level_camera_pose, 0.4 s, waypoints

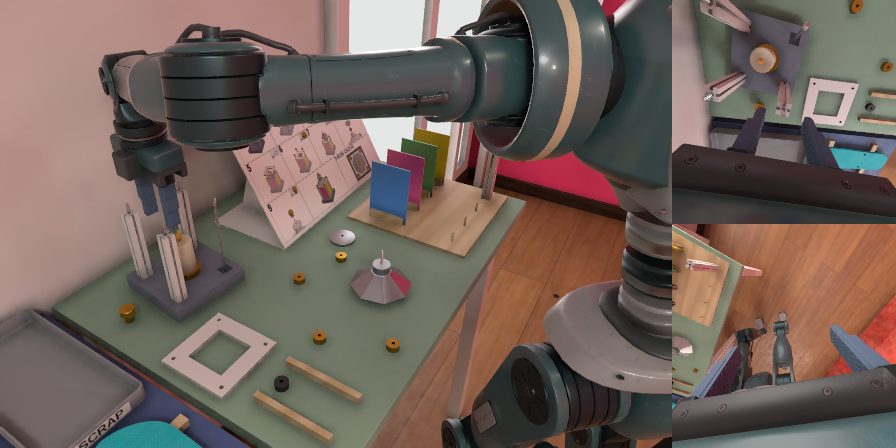R 580 231 910, 0 100 0, 99 0 15, 110. L -267 422 665, 0 100 0, 78 0 -63, 46. Base. Camera 614, 0 55 83, 100 0 0
R645558478500600500599500515110 L433605416500600500578500437046 B500500500

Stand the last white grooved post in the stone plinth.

L434605417500600500577500437043
